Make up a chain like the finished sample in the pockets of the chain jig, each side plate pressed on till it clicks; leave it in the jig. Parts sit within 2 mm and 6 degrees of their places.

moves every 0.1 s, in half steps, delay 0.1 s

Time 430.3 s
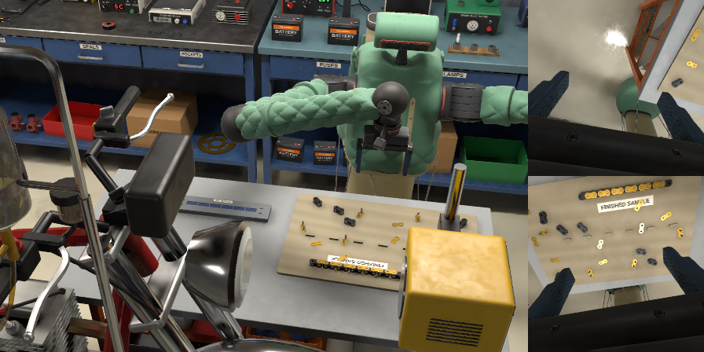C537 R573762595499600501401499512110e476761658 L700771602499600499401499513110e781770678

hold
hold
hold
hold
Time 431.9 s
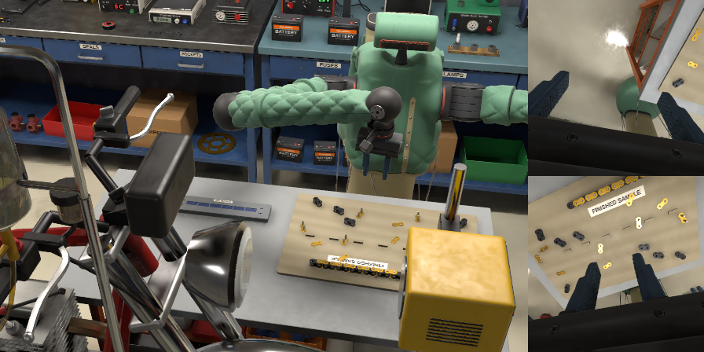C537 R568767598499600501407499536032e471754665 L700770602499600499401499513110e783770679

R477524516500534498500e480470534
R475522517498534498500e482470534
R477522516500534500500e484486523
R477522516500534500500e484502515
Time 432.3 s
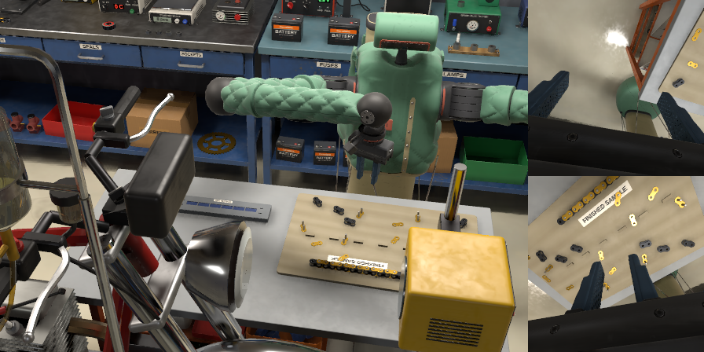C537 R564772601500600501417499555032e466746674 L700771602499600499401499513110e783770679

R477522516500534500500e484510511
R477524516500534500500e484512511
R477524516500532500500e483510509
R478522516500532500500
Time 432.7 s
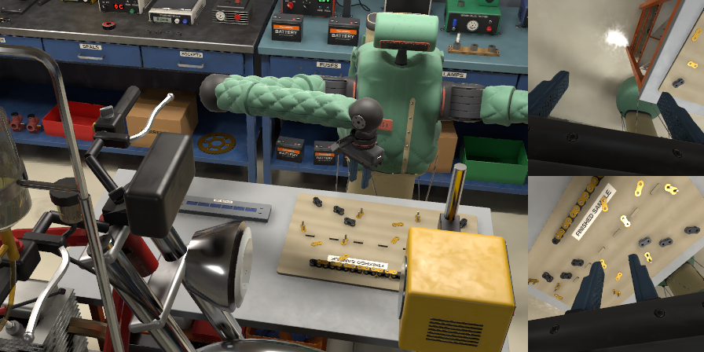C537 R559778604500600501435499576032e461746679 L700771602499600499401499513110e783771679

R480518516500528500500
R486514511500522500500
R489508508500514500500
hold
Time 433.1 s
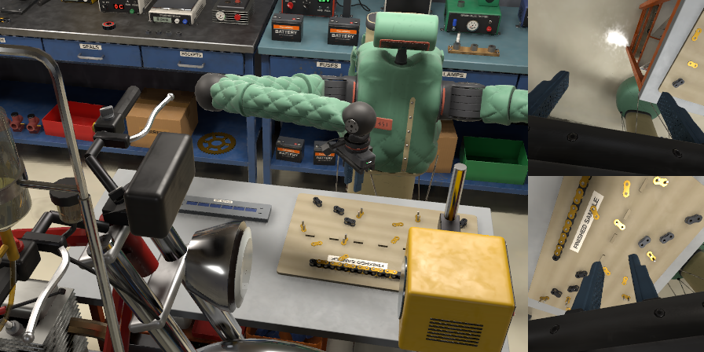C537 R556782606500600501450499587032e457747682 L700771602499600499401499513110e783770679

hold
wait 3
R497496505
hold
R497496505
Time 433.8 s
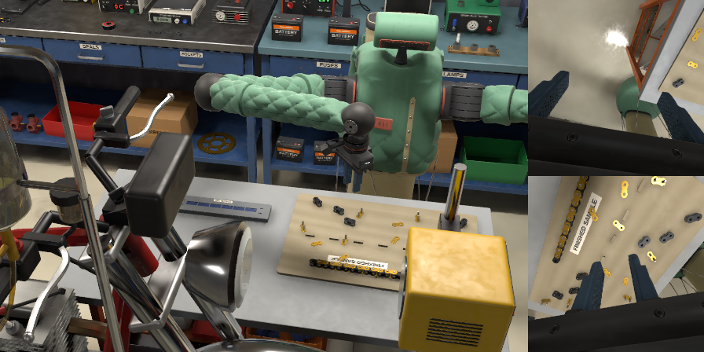C537 R555782606500600501452499587032e457748683 L700771602499600499401499513110e783770679

hold
hold
R493502505500508498500
R487508506500516498500
R479514510500526500500
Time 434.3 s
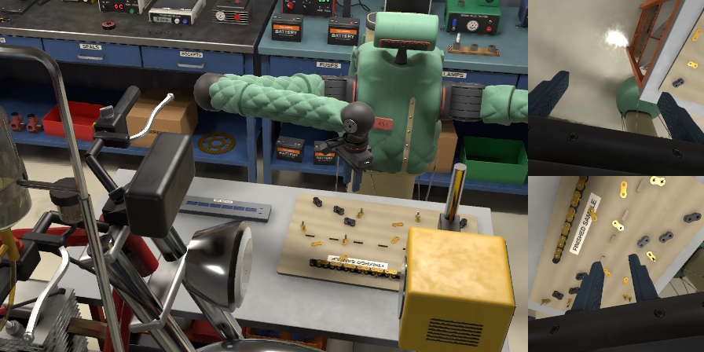C537 R555782606500600501452499588032e456748683 L700771602499600499401499513110e783770679

R475516510500532500500
R474520513498536500500e488504514
R474520513498536500500
R474520513500536500500
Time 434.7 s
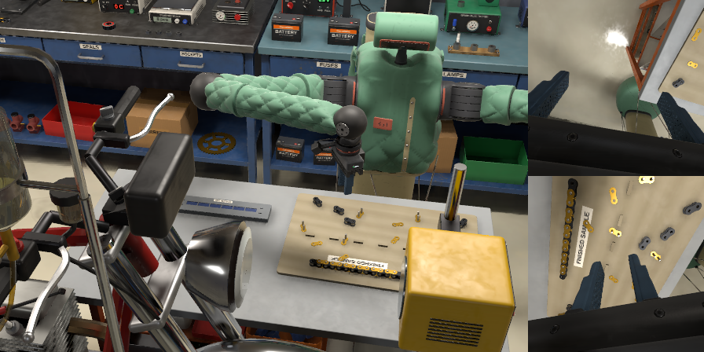C537 R551786608500600501470499595032e453749687 L700771602499600499401499513110e783770679

R473520511500534500500
R472522511500534500500
R472520513500534500500
R474520513500536500500e488506512
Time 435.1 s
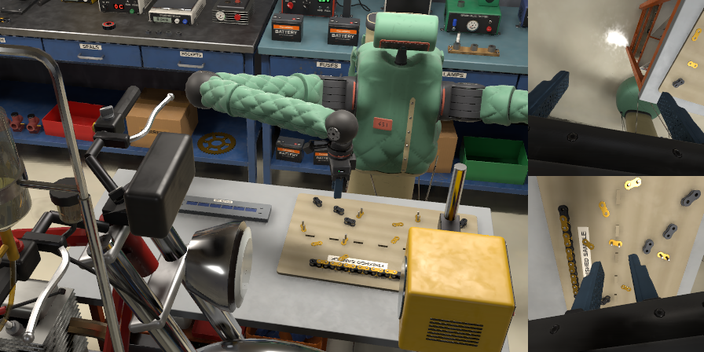C537 R545791610500600500499500600032e449750691 L700771602499600499401499513110e783771679

R474520513500536500500e488504512
R474522513500536500500e488508512
R474522513500534500500
R474518513500532500500
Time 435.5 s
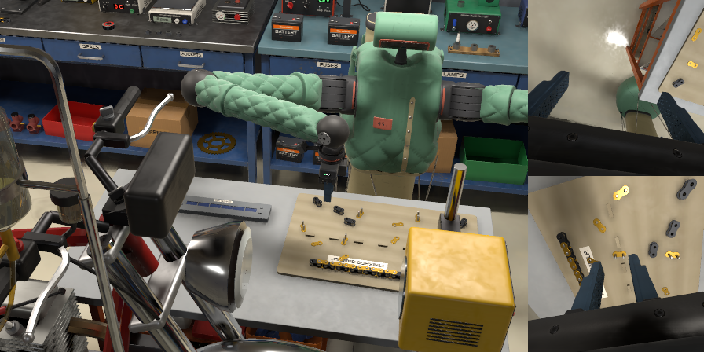C537 R540795612500600501522499598032e445751696 L700770602499600499401499513110e783770679

R477514510500528500500
R483512509500522500500
R487508506500516500500
hold
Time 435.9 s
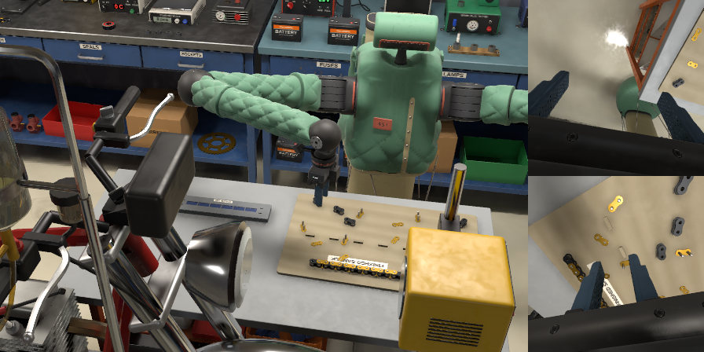C537 R535800614500600501544499590032e442753699 L700770602499600499401499513110e783771679

hold
hold
hold
R495502505500506500500
R491508506500514500500
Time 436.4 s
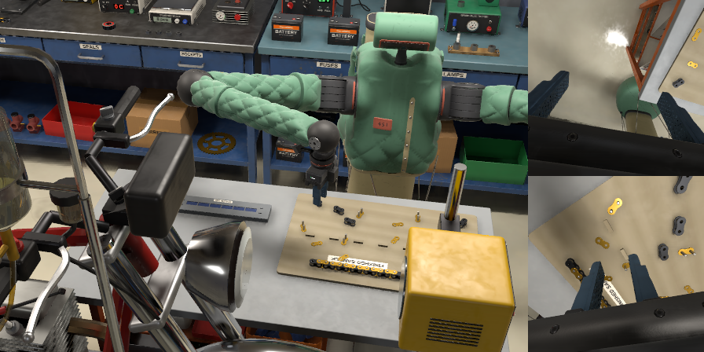C537 R535801614500600501547499588032e442754700 L700771602499600499401499513110e783771679

R485514507498524500500
R483518509498530500500e495504505
R481520509500532500500e495504507
R481518509500532500500e495506505
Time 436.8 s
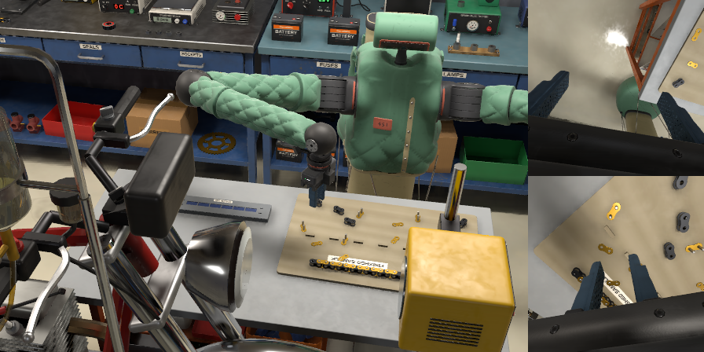C537 R532804615500600500560500580032e440755702 L700771602499600499401499513110e783770679

R481520507500534500500e493512505
R481520507500534500500e492510503
R481520507500532500500e494510503
R481518507500534500500e495508505
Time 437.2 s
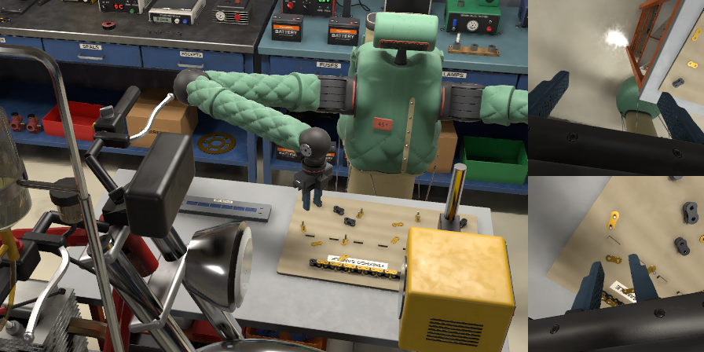C537 R529808616500600500578500563032e438756705 L700771602499600499401499513110e783771679

R481520509500534500500e493510505
R481518509500532500500e493510505
R481518509500532500500e493510505
R481520507500532500500e495512505
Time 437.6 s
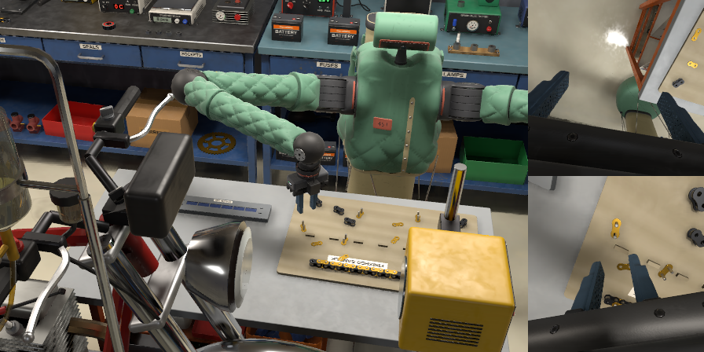C537 R525813617500600500590500543032e436757708 L700770602499600499401499513110e783770679

R483518507498530500500e494510503
R485516507498528500500e496508503
R489510506500520500500
R491506506500514500500
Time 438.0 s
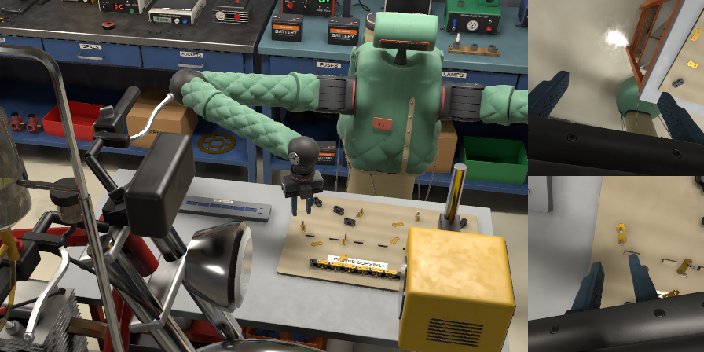C537 R521817618500600500598500522032e434759711 L700770602499600499401499513110e783771679

hold
hold
R498498502500500500500
hold
R501500504500500500488
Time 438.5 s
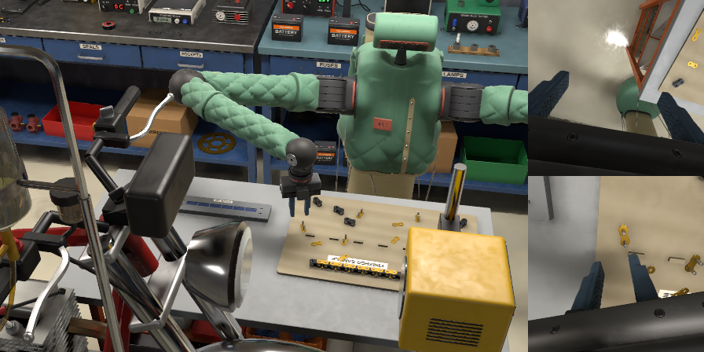C537 R520818619500600500599500515032e433760711 L700770602499600499401499513110e783771679

R503504506500502500500
R505512507
R508520511500502498500
R510526512500504498500
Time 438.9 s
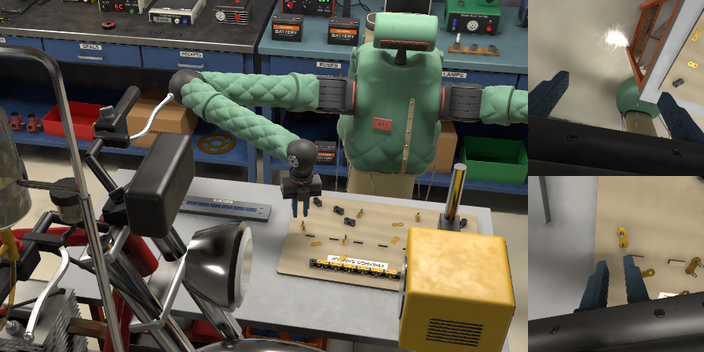C537 R521820620500600500599500514020e433760711 L700771602499600499401499513110e783771679

R510528512500504500500
R511528514500504500500
R508520513500504500500
R503512508
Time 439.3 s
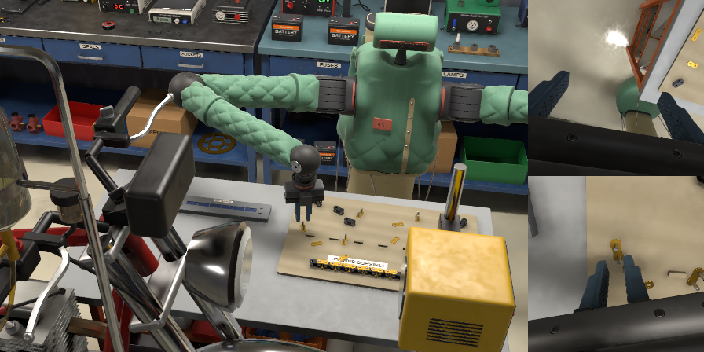C537 R523826622500600500599500511020e433762711 L700771602499600499401499513110e783771679

R501504504
hold
R500498502
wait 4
R500498502
hold
hold
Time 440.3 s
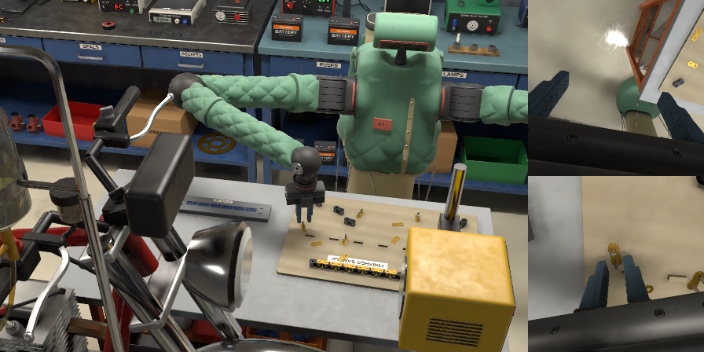C537 R524828622500600500599500511020e433763710 L700771602499600499401499513110e783771679

hold
R498502502
R498506502
R498512502e504500489
R498516502
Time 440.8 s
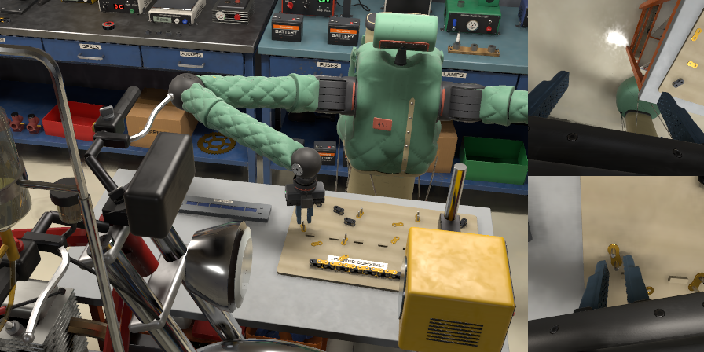C537 R524829622500600500599500511020e433763710 L700771602499600499401499513110e783771679

R498518502
R498520502
R498512502
R498506502
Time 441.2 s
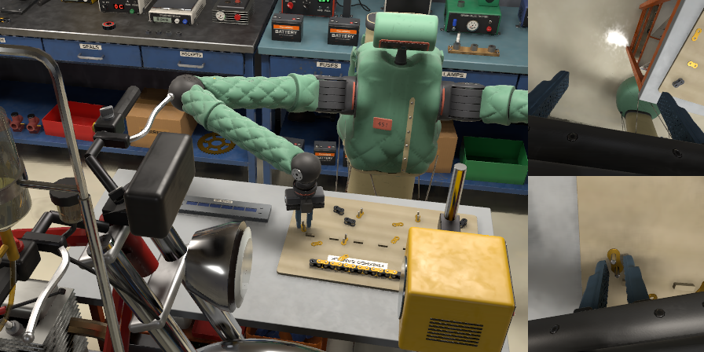C537 R524833622500600500599500511020e433764710 L700771602499600499401499513110e783771679

R498502502
hold
hold
R498498502500500500480
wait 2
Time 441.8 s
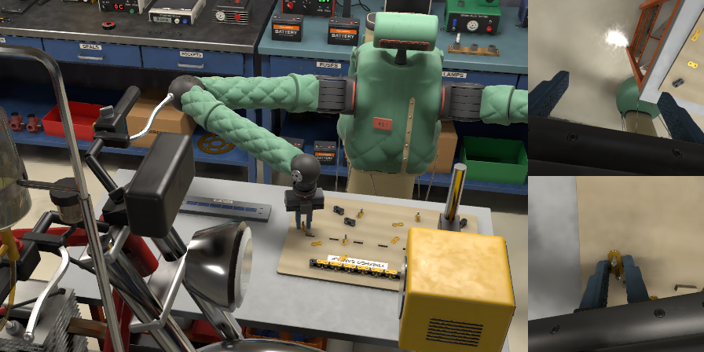C537 R524834622500600500599500511020e433765710 L700771602499600499401499513110e783771679

hold
hold
hold
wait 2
R500478502
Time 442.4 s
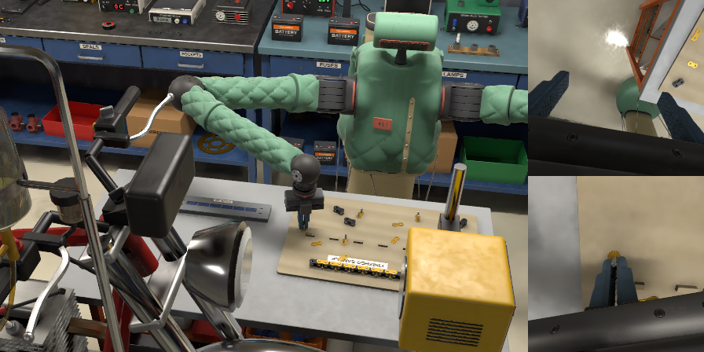C537 R524834622500600500599500511005e433765710 L700771602499600499401499513110e783771679

R497456505498498500500
R473442511498490500500
R447444520500478500500e481500544
R429464525500470498500e475514553
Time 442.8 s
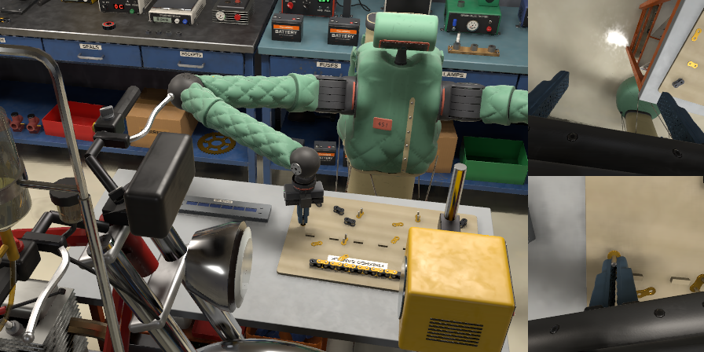C537 R522827623500600499599500514005e432764713 L700771602499600499401499513110e783771679

R426488528500468500500e473526554
R424500528500466500500e475532551
R424502528500464502500e475534553
R424498528500466500500e477534553
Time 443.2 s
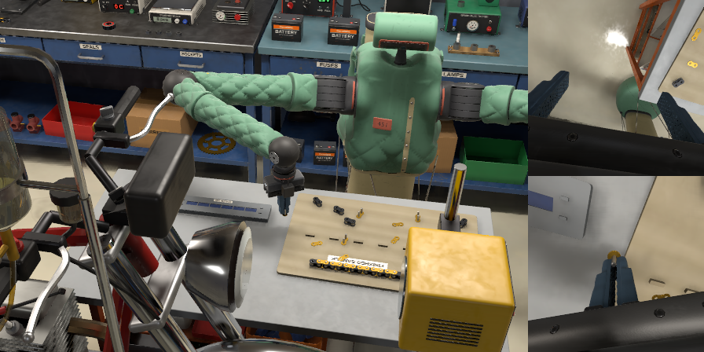C537 R507823628501600499593499536005e425768726 L700771602499600499401499513110e783771679

R424500530500466500500e479534554
R426498529500466500500
R424498528500466502500
R425498525500466502500
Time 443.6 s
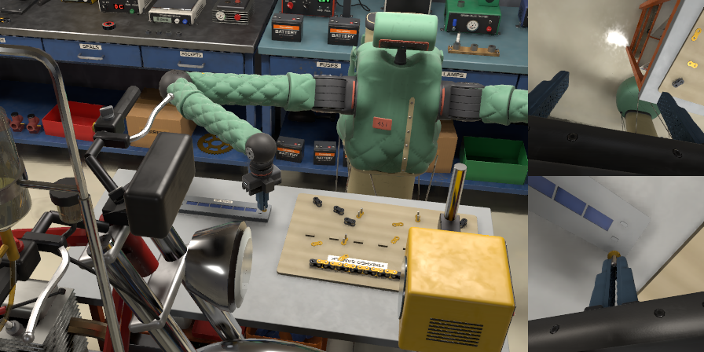C537 R493823633501600499583499556005e420776739 L700770602499600499401499513110e783771679

R426500527500466502500
R426498527500466500500
R424498528500466500500
R426496527500466500500
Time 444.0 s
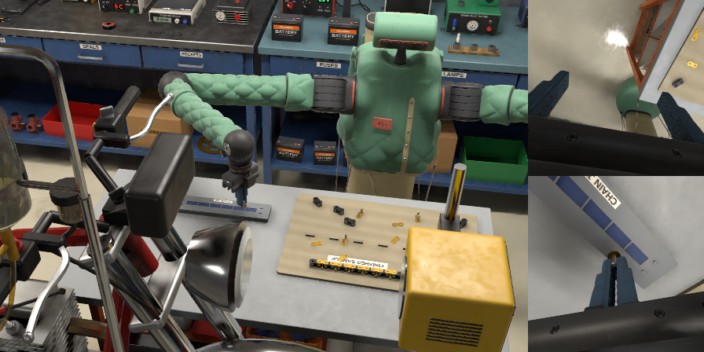C537 R475824639501600500564500577005e417784751 L700770602499600499401499513110e783771678

R426498527500466502500
R426498529500466502500
R428498529500466502500
R426498527498466500500
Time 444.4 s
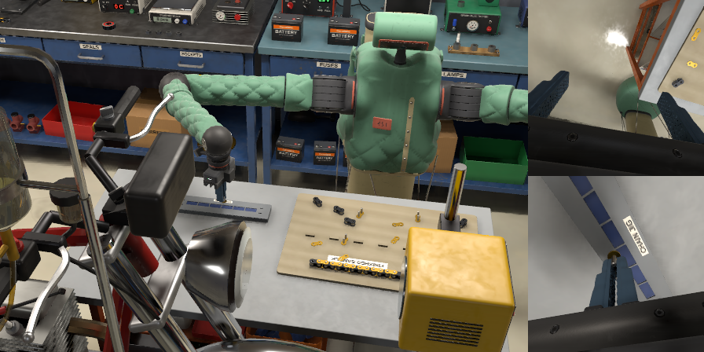C537 R459824645501600500543500590005e416791762 L700770602499600499401499513110e783771678

R426502527500468500500
R431512522500476502500
R440522517500484502500
R453524512500490502500
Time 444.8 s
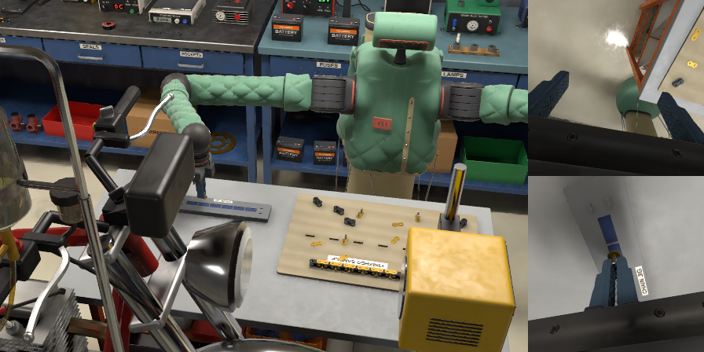C537 R444825650501600500523500597005e416796771 L699770602499600499401499513110e783771678

R469518510500494500500
R487508504
R496500503
hold
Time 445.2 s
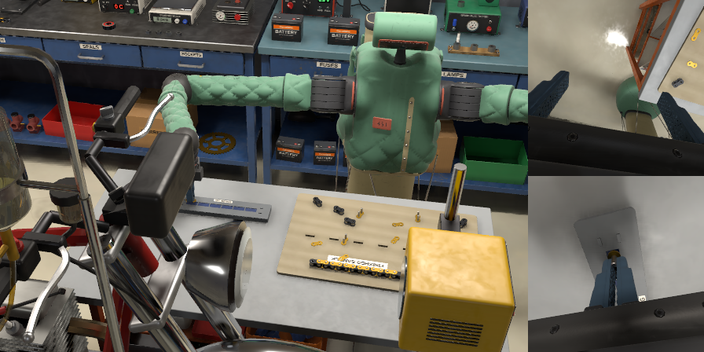C537 R436830651501600500517500598005e416798774 L699770602499600499401499513110e783771678

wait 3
R504496501
R506494501
hold
hold
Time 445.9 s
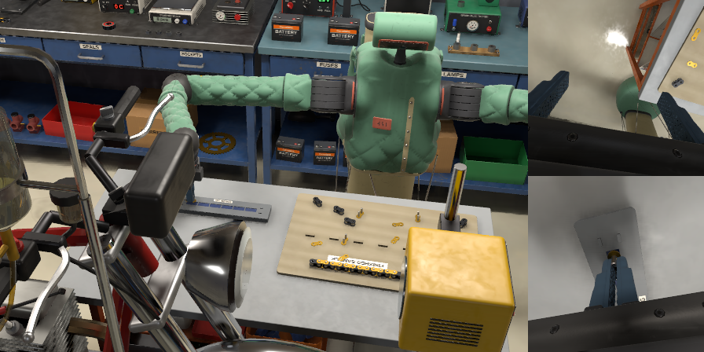C537 R436830651501600500518500598005e416798774 L699770602499600499401499513110e783771678

hold
R502498502
R502500502498500502500
R502500502
R504500501
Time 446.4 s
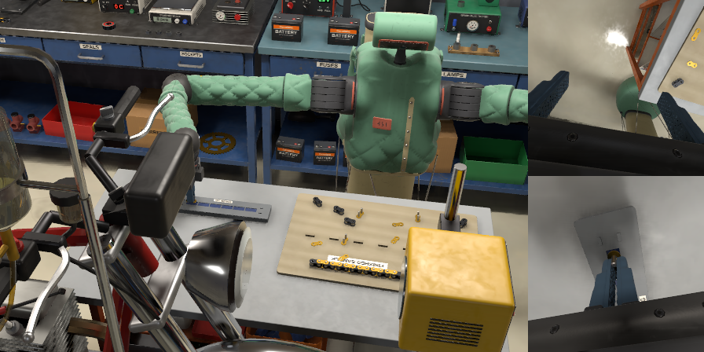C537 R437830651500600500518500598005e416798774 L699770602499600499401499513110e783771678

R504502501
R504502501
hold
R502498502
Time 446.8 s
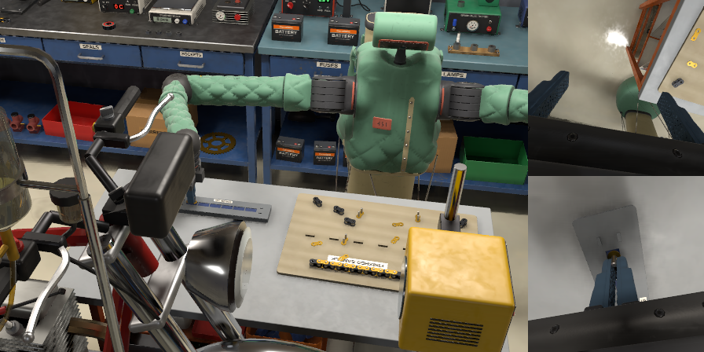C537 R437831651500600500518500598005e416798774 L699770602499600499401499513110e783771678

hold
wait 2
R502496500
R504498499
hold
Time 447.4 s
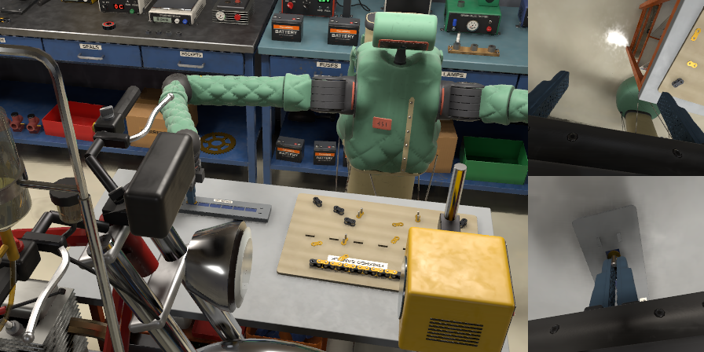C537 R437831651500600499518500598005e416798774 L699770602499600499401499513110e783771678

hold
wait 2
R500496502
hold
hold
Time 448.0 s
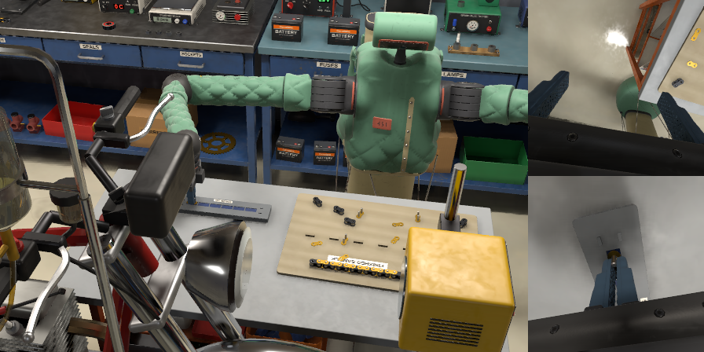C537 R437832651500600499517500598005e416798774 L699770602499600499401499513110e783771678

R502498502
hold
R502498502
R502498502
R500500502
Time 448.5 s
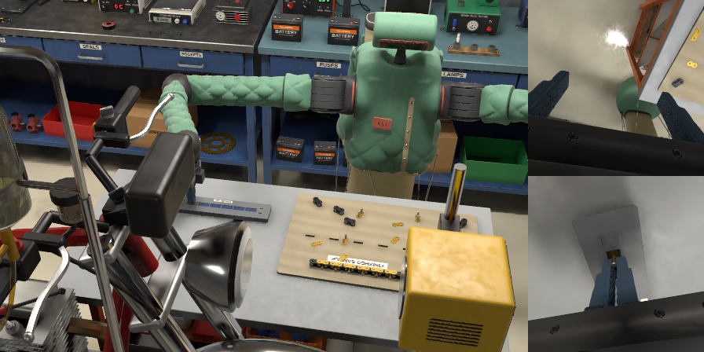C537 R437832651500600500518500598005e416798774 L699770602499600499401499513110e783771678

hold
R500500502
hold
R502496502
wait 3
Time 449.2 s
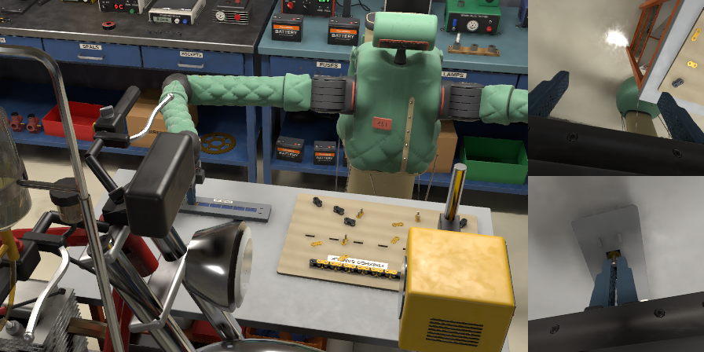C537 R437832651500600500518500598005e416799774 L699770602499600499401499513110e783771678

hold
hold
R500496502500500500514
R500496502500500500510
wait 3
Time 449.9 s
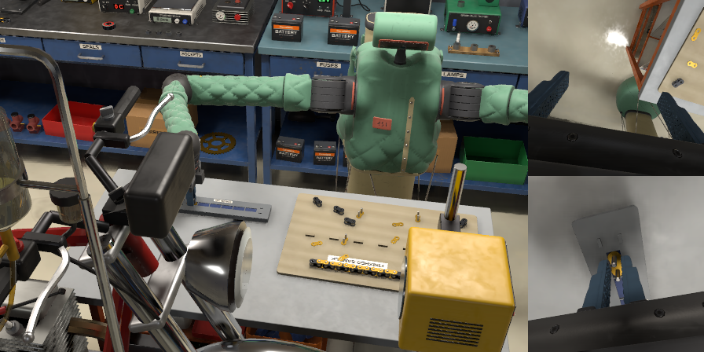C537 R437832651500600500518500598015e416799774 L699770602499600499401499513110e783771678

hold
R504490501
R504482501502500500500
R502474502
R502468502
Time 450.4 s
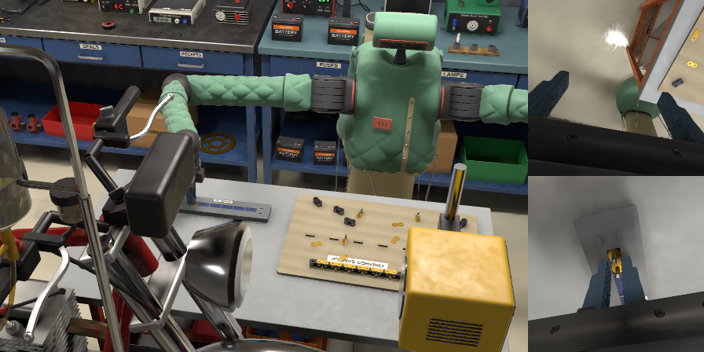C537 R437830651500600500517500598015e416798774 L699770602499600499401499513110e783771678

R508466501500498500500
R516470497500496500500
R517478495
R513486496500498502500
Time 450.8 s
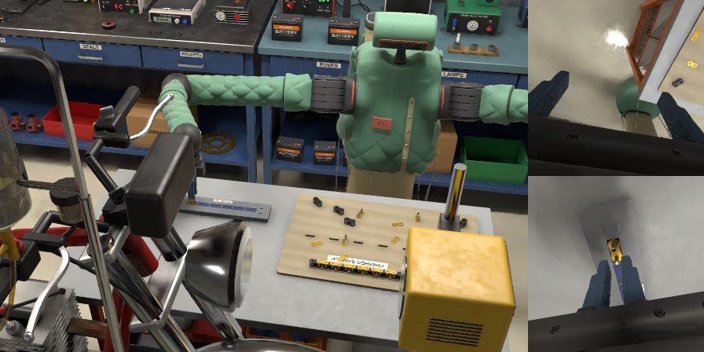C537 R439825650501600500516499599015e416797772 L699770602499600499401499513110e783771678

hold
R502494502500498500500
hold
hold
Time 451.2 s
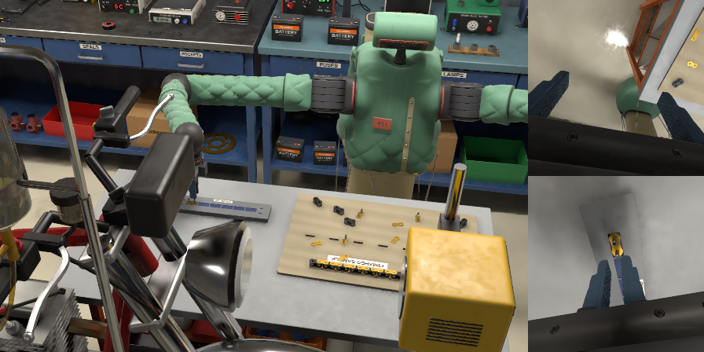C537 R440824650500600501515499599015e416796771 L699770602499600499401499513110e783771678

R521494494498494500505
R544492486498486500500
R569490478500476500500
R586492470500470500500
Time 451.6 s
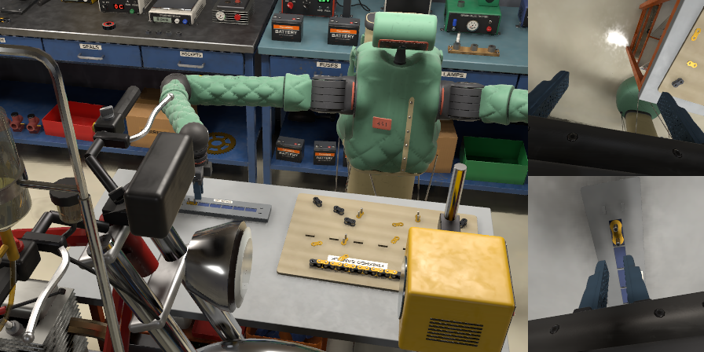C537 R445823648500600500508500600020e416795769 L699770602499600499401499513110e783771678

R598494466500468500500
R598496466500468500500e504464432
R596496467500468500500e507462428
R596496467500468500500e511462423
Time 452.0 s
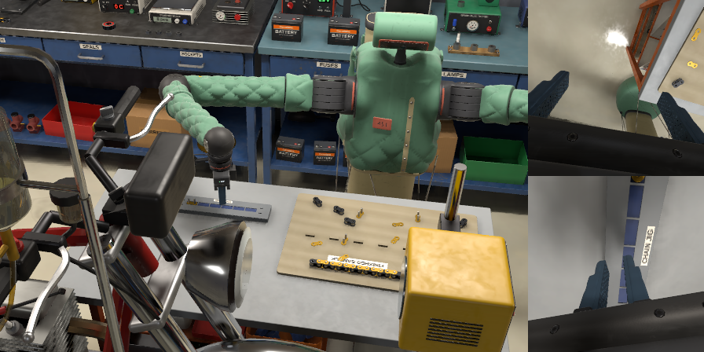C537 R465823641500600500485500599020e416790757 L699770602499600499401499513110e783771678

R598498466500468498500e512466421
R596496467500468498500e516466418
R596496467500468500500e519466413
R594498467500470500500e523468413
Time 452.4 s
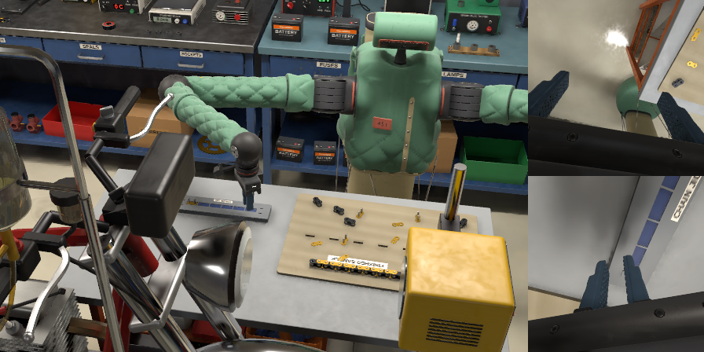C537 R482823634500600500465500594020e419782743 L700770602499600499401499513110e783770678

R598498466500468498500e527468412
R596498467500468498500e531470411
R596496467498468500500e534470409
R595494465498468500500e538470406
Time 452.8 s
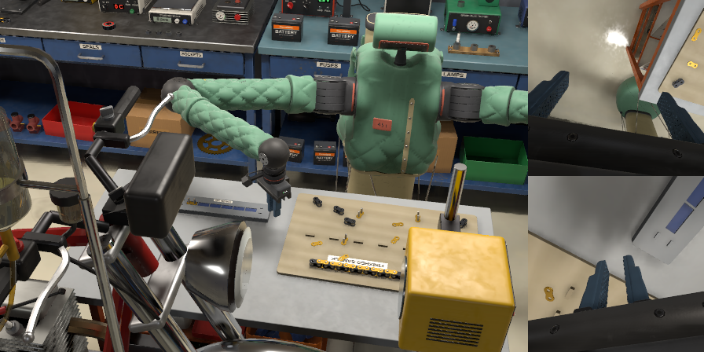C537 R502823627500600501445499583020e424776726 L700771602499600499401499513110e783771678

R595496465500468498500e542474405
R592498467500470498500e545480409
R595498465500468500500e550480406
R595496465500468500500e555480407
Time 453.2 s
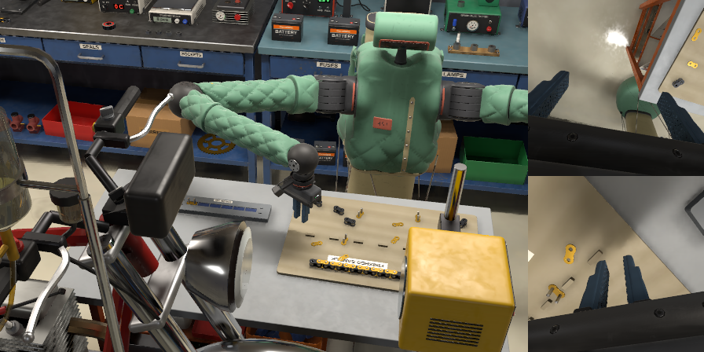C537 R524823619500600500426499567020e432770708 L700771602499600499401499513110e783770679

R598498466500468500500e559484408
R592498469498470498500e558488416
R584508471498472498500e555496421
R571514475500478498500e549502430
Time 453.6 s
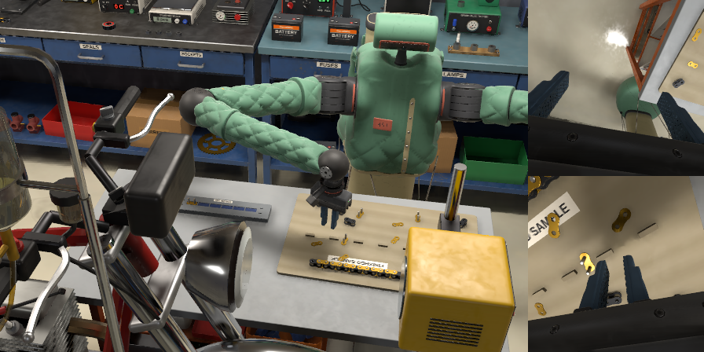C537 R542823612499600501414499550020e443766691 L700771602499600499401499513110e783771679

R550520483500484500500e539508446
R530516488500490500500e528508463
R515508495
hold
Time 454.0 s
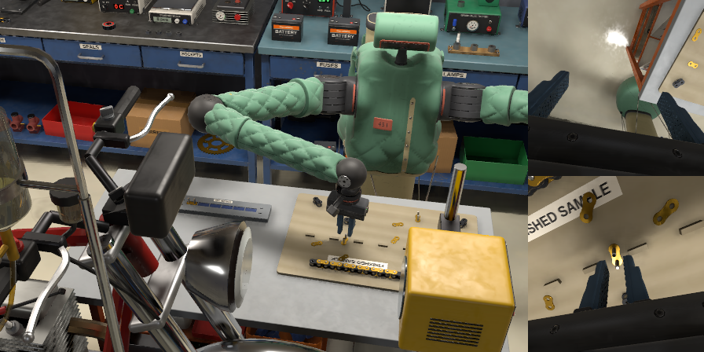C537 R554827608499600501408499539020e451766681 L700771602499600499401499513110e783771679

hold
hold
R498498502
hold
R496498503
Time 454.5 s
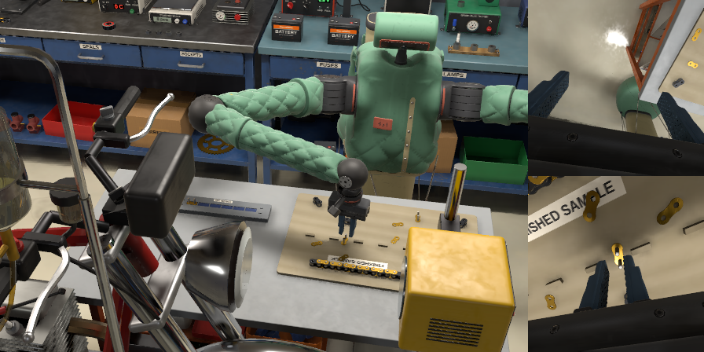C537 R554827607499600501408499539020e451765680 L700771602499600499401499513110e783770679

R494500503
hold
R496498503
hold
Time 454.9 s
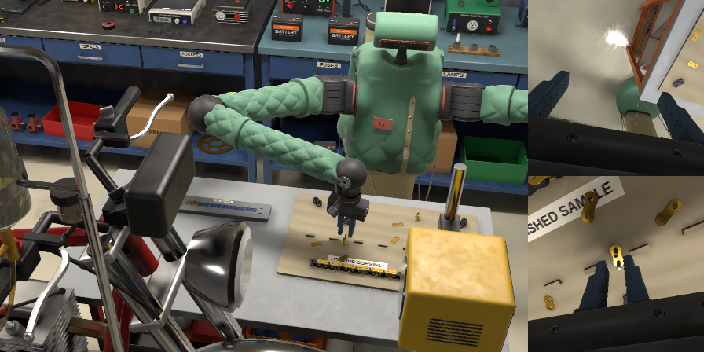C537 R554827608499600501408499539020e451766680 L700771602499600499401499513110e783770679

hold
R498502502498500498496
R499506504
R497510507500498500500
R497514507
